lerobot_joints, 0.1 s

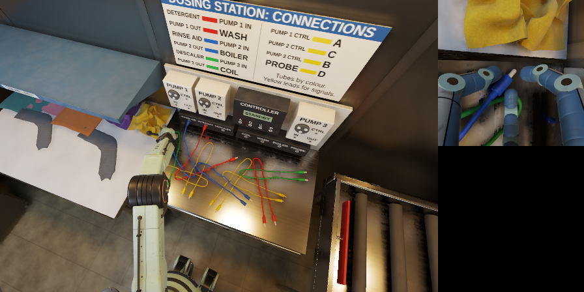R joints -26 49 75 60 11 -14, 662 390 927, 52 48 -71, 85 -40 35, 27, tips 0 -22 147, 18 11 146, -18 11 147. Torso joints 280. Base. Camera 199 -141 1909, 44 20 -88, 38 -93 -2
{"j1.pos": -26.0, "j2.pos": 49.2, "j3.pos": 75.1, "j4.pos": 60.0, "j5.pos": 11.0, "j6.pos": -13.7, "grip.pos": 19, "thumb_x.pos": 0.0, "thumb_y.pos": -21.7, "thumb_z.pos": 146.7, "index_x.pos": 18.3, "index_y.pos": 10.8, "index_z.pos": 146.5, "middle_x.pos": -18.3, "middle_y.pos": 10.7, "middle_z.pos": 146.5, "t1.pos": 280.0, "forward.pos": 0.0, "left.pos": 0.0, "turn_left.pos": 0.0}

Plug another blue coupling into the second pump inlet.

{"j1.pos": -25.9, "j2.pos": 50.0, "j3.pos": 74.7, "j4.pos": 62.6, "j5.pos": 10.8, "j6.pos": -16.3, "grip.pos": 19, "thumb_x.pos": 0.0, "thumb_y.pos": -21.8, "thumb_z.pos": 146.6, "index_x.pos": 18.1, "index_y.pos": 10.3, "index_z.pos": 146.9, "middle_x.pos": -17.6, "middle_y.pos": 10.4, "middle_z.pos": 146.7, "t1.pos": 280.0, "forward.pos": -0.1, "left.pos": 0.0, "turn_left.pos": 0.0}
